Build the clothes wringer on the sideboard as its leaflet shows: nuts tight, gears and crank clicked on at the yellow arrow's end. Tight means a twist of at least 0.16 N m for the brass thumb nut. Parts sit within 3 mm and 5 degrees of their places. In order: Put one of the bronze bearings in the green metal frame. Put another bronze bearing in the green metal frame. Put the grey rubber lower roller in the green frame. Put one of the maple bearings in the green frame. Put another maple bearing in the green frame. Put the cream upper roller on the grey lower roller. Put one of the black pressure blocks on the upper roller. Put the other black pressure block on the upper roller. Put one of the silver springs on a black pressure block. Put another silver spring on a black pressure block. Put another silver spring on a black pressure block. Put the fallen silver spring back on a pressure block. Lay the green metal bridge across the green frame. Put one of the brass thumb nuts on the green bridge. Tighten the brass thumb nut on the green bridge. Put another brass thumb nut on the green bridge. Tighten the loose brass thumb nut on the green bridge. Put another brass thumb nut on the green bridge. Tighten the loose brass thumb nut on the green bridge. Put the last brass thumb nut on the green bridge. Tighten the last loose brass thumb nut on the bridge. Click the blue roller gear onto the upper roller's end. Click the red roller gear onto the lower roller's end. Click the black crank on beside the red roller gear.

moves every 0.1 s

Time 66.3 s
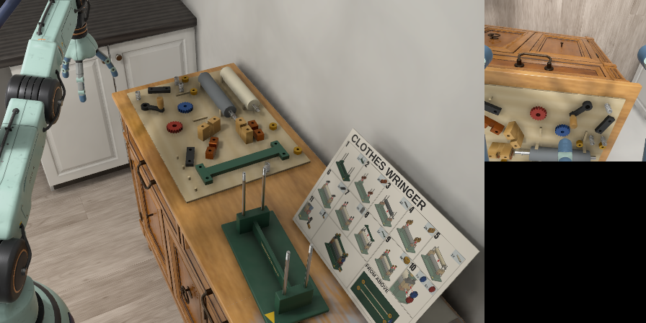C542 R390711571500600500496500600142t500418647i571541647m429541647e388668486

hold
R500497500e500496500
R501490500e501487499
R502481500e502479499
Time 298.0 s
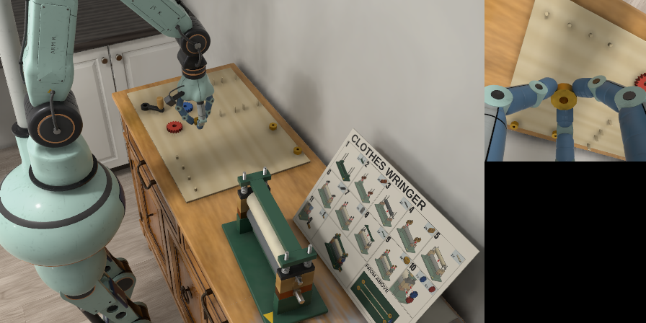C542 R473714526501600502465499594019t500483646i514509645m484509645e412593503

R523486442498496500500
R527488441498495500500
R528491441499495500500
R529493440499496500500
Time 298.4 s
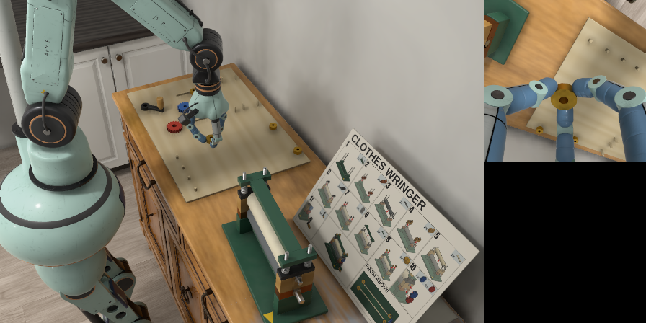C542 R483709501500600501459499591019t500483646i514509645m484509645e414593499

R530493439498496500500
R529493440498495500500
R529492442499495500500
R530493441499495500500
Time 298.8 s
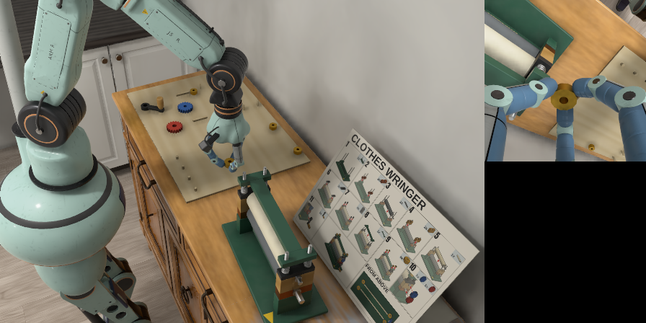C542 R495706475500600501453499588019t500483646i514508645m484509645e424597492

R531494440499495499500
R532493441499495499500
R532491442499496500500
R531491443499496500500
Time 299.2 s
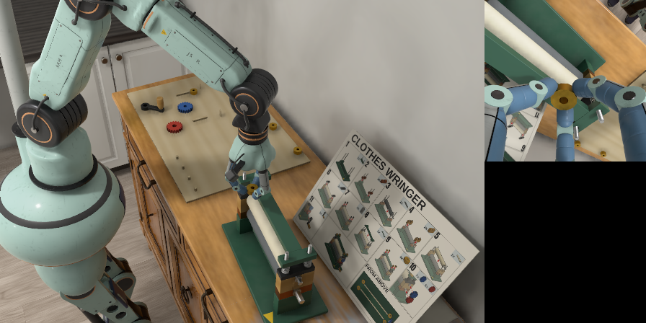C542 R507703450500600501447499585019t500483646i514508645m484509645e436603481

R529493443499495499500
R527493443499495499500i487493493m516490491
R526495445499496500500
R521501454499497500500
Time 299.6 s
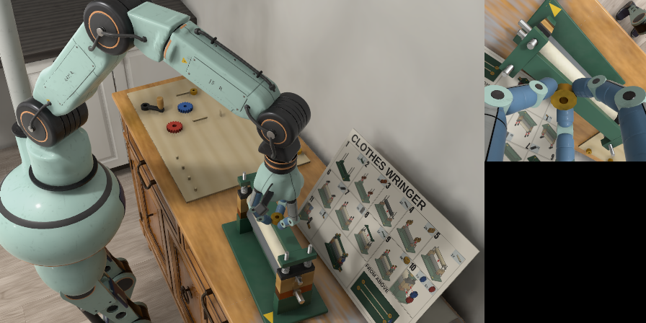C542 R519700425500600501441499581019t500483646i514508645m484509645e447614468

R516507466499497499500
R509511481
R503513493
R500509499t500510495i489495495m513491492
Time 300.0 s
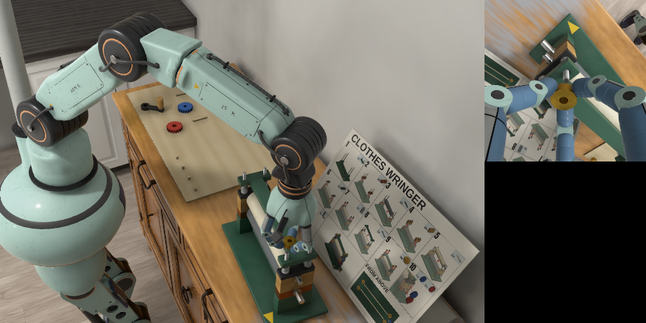C542 R523704416500600500439500579019t500483646i514508645m484509645e452622461

Rt500508497i492497497m511492495
Rm511492494
hold
R500501501i492496496
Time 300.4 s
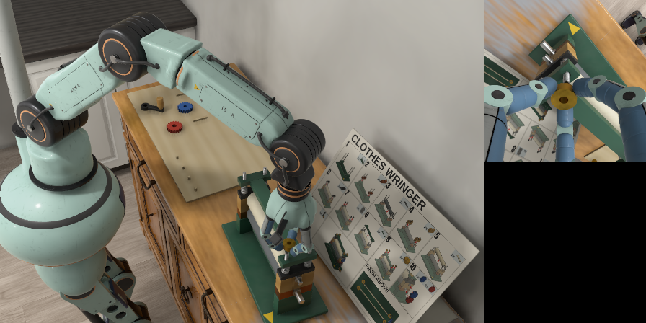C542 R523705416501600500439500579020t500482646i514509646m483509646e452621461

R499506501
R497511500
R498512500
R499509500
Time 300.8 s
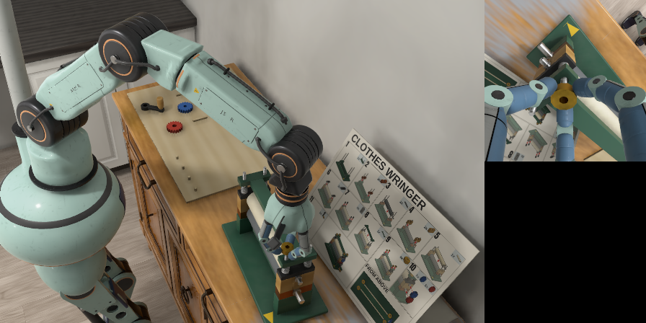C542 R523709416501600500439500579020t500482646i514509645m483509646e452622461

R500505501
hold
hold
R499505500499500500500t499510495i490495495m513491493
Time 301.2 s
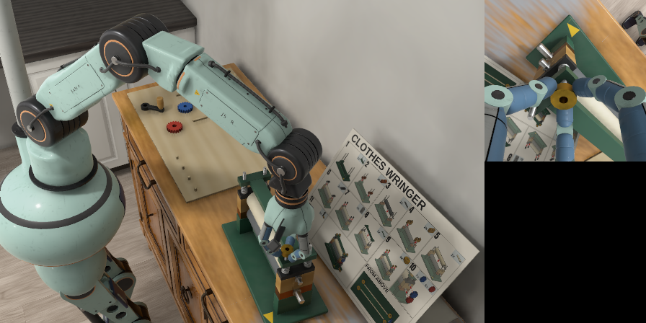C542 R523710416501600500439501579020t500482646i514509645m483509646e452622461

R498509500499504500500t499513493i486493493m517490490
R499506500499524500500t499514493m517489490
R499502501500545500500t499516492i484491491m520488488
R499501501500556500500t499518491i481490489m522487486
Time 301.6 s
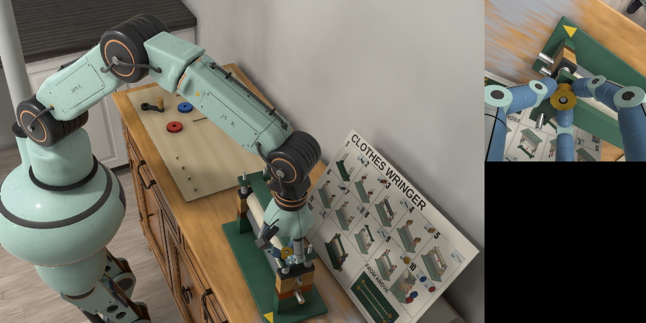C542 R522712416501600498470502595019t500482646i514508645m484509645e453622462

R499501501500557500500t499520489i479489487m524485483
R500501501500558500500t499520489
R500501500500558500500t499519489m525485483
R500501500500557500500t499519489
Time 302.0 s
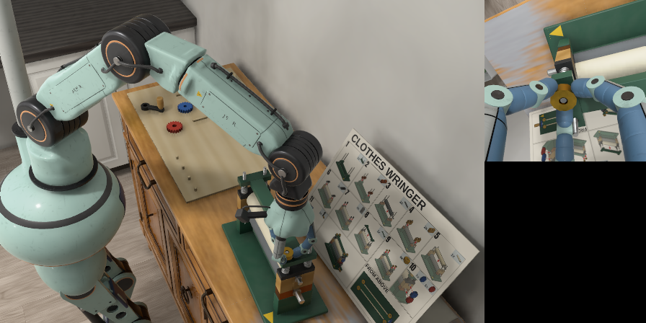C542 R522712416499600498553502585018t500483645i513508645m483509645e453622462

R500501500500558499500
R500501500500558499500
R500501499501557500500
R500501499501557500500
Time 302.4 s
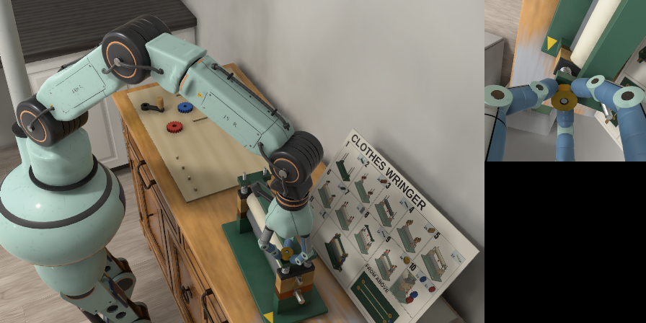C542 R523712416499600499599501514018t500484645i514508645m484510645e454623461

R500501499500558500500t499518491i479490487m523484484
R499501499500558500500
R499501499500558500500
R499501498500558500500
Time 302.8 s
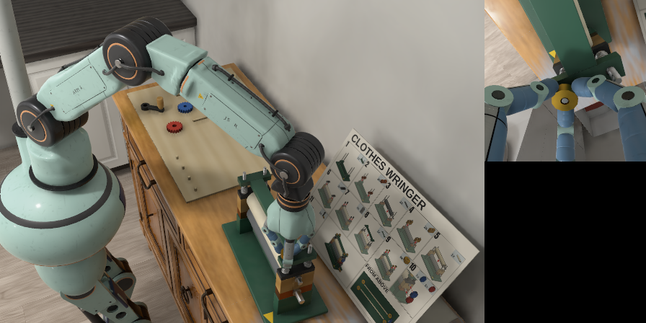C542 R523712416499600500575501433018t500484645i514508645m484510645e454623461

R499501498500558500500t499518491i478491487m524483483
R498501499500558499500
R498501499500558499500
R497501499500557500500
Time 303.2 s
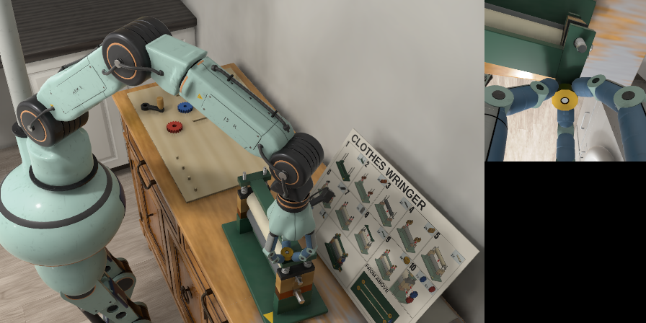C542 R524712416500600500497500400018t500484645i515508645m484510645e453623461

R497501499500557500500
R497501500500558500500
R498501500500558500500
R498501500500558500500
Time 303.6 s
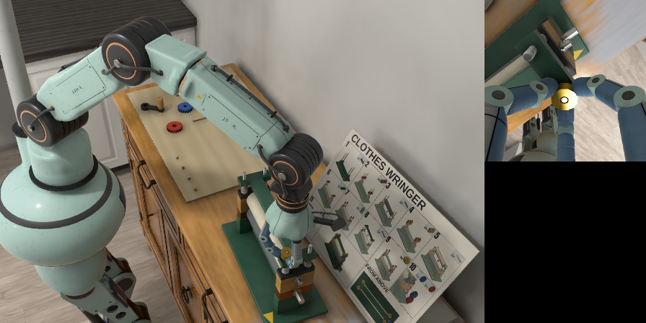C542 R523712415501600500422500438018t500483646i515508645m485509645e453623461

R498501500500558500500t499519489i477492487m523483483
R499501500500558501500
R499501501500554501500t499515492i483494491m518487488
R499500501500535500500t500505498i494497498m507495497
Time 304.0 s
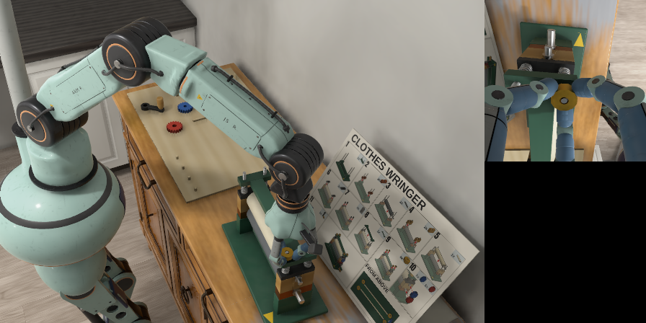C542 R523712415500600500402500518019t500483645i514508645m484509645e454623461

R499498501500510500500t500499500i501500500m500501500
R500498501500480500500t500497500i503501500m498502500
R500499501500455500500t500496500i504503500m496503500
R500499500500443500500
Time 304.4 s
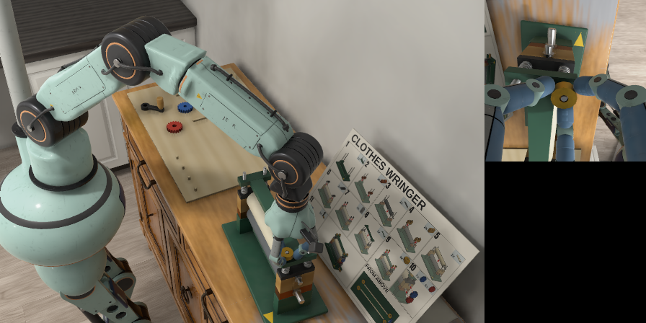C542 R523712416500600500400500496025t500479646i517509646m482511645e453623461

R500500500500441500500t500498500m499501500
R500500500500442500500t500498500i503502500m499500500
R500500500500442500500t500498500m499500500
R500500500500442500500i503502501m498501501
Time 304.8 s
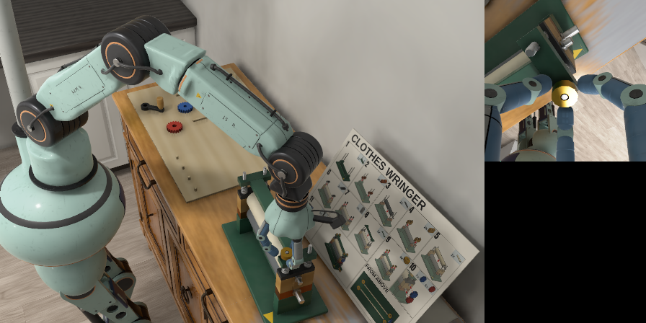C542 R523712416500600500440500420031t500476646i520511646m480512646e453623461

R500500500500441500500
R500500500500441500500
R500500500500442501500t500499500
R500500500500441501500
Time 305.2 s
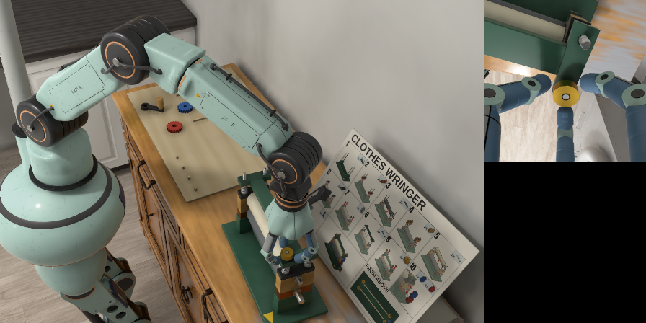C542 R523712416500600500524500403034t500475646i522513647m478512646e453623461

R500500500500440500500
R500500500500441500500
R500500500500441500500
R500501500500441501500
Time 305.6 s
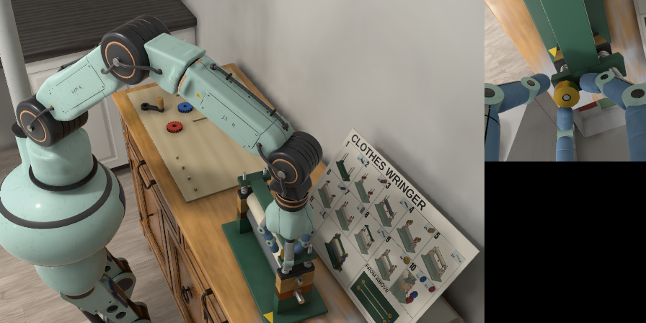C542 R523712416500600500590500457035t500475646i522513647m478513646e453623461

R500500500500441501500
R500500500500442500500
R500500500500442500500
R500500500500441500500
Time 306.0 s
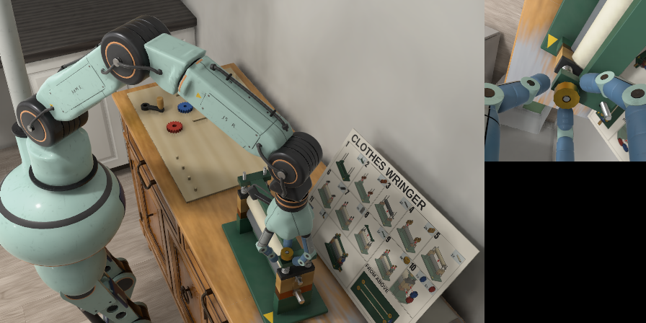C542 R523712416500600500590500544035t500475646i522513647m478513646e453623461

R500500500500442500500
R500500500500441500500
R501500500500441501500
R501500500500441501500
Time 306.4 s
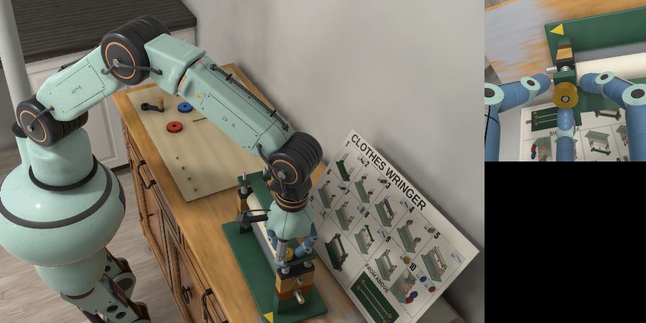C542 R523712416500600500523500597035t500475646i522513647m478513646e453623461

R500500500500442500500
R499500500500442500500
R499500500500445500500t500505500i494497500m505497500
R500500501500467500500t500511500i489494500m510494500
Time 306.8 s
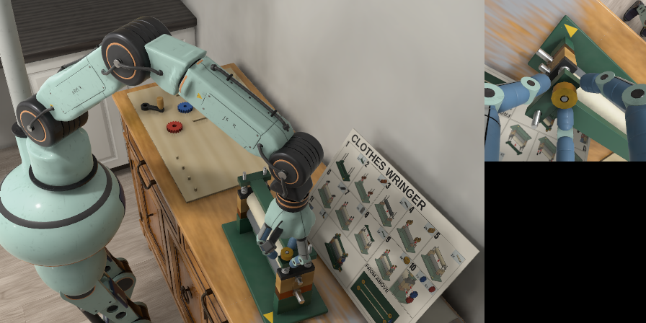C542 R523712416500600500441500581033t500475646i521512647m479512647e453623461

R500500500500492500500t500511501
R500500500500503500500t500502499i496497498m504498498
R500500500500505500500t500508495i488493492m512493492
R500501500t500516490i479488485m521487485
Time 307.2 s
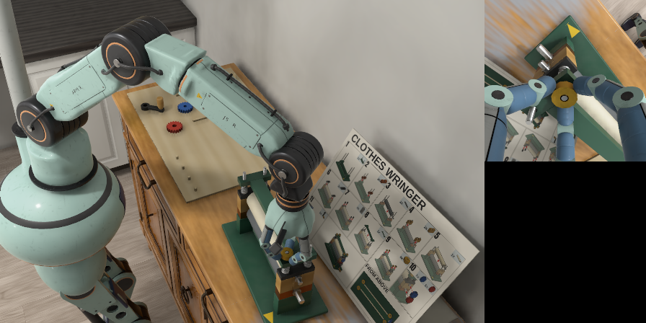C542 R523712416500600500438500578021t500481646i515508647m484509646e453623461

Rt500519489i476487483m524486483
hold
Rm523486484
hold
Rt500517491
R500498500
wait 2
R500498500500524500500
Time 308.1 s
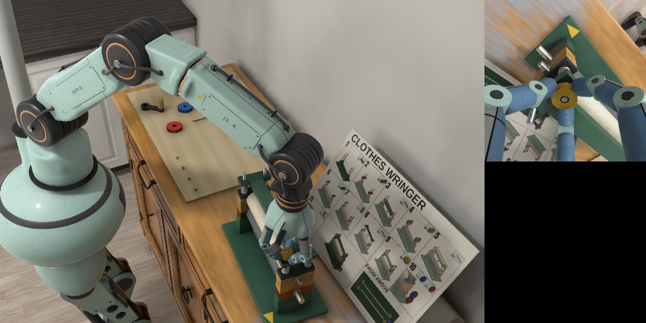C542 R523712416500600500442500581019t500483645i514507646m485509646e453623461

R500498501500548500500
R500498500500557500500i476490485m523484484
R500498500500558500500
R500498500499558500500
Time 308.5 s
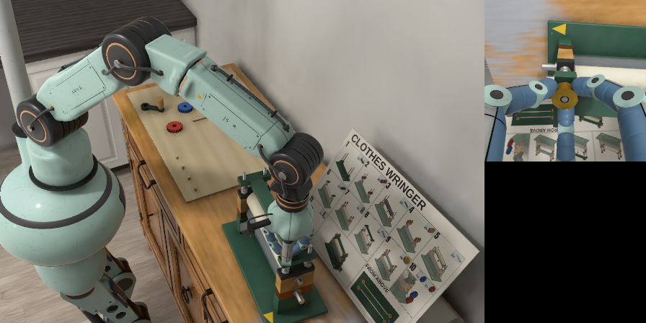C542 R523712416500600500523500597019t500483645i515507646m485509646e453623461

R500498500499558500500
R500498499500558499500
R499498499500558499500
R499498499500558500500
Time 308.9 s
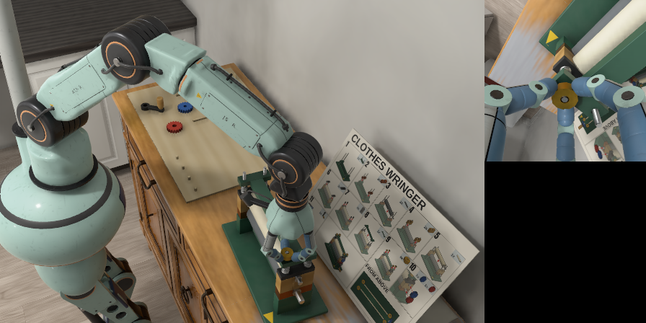C542 R523712416500600500589500545019t500483645i514508646m485509646e453623461

R499498499500558500500
R499498499500557500500
R499498499500557500500
R499498499500558500500i475491485m522483484
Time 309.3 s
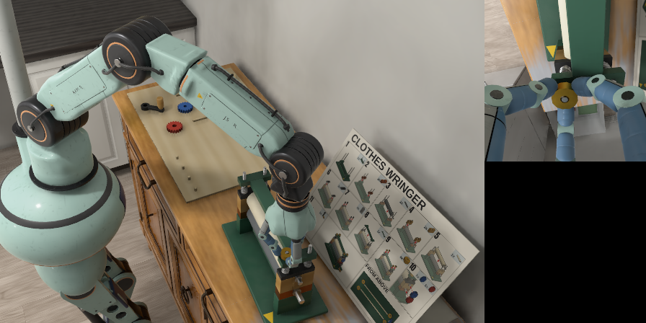C542 R523712416500600500592500461019t500483645i515507646m485509646e453623461

R498498499500558500500
R498498499500558500500
R498498500500557500500
R497498500500557500500
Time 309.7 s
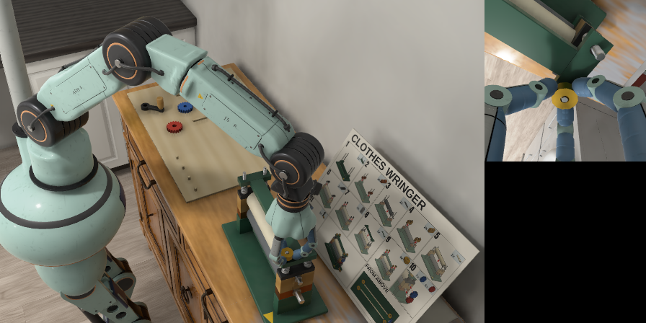C542 R523712416500600500530500405019t500483645i514508646m485509646e453623461

R497498500500558500500
R498498500500558500500
R498498500500558500500
R497498500500558500500
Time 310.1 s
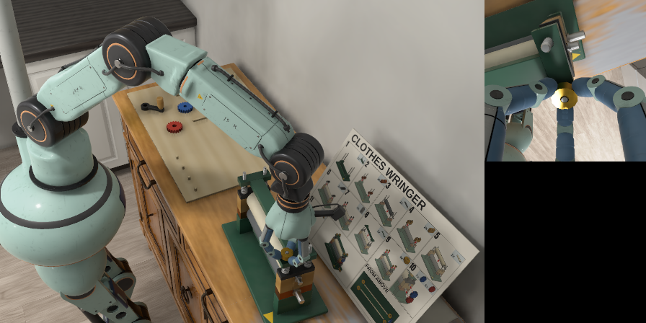C542 R523712416500600500446500416019t500482645i514508646m485509646e453623461

R497498500500557500500
R498498501500557500500
R498498501500558500500
R498498501500558500500
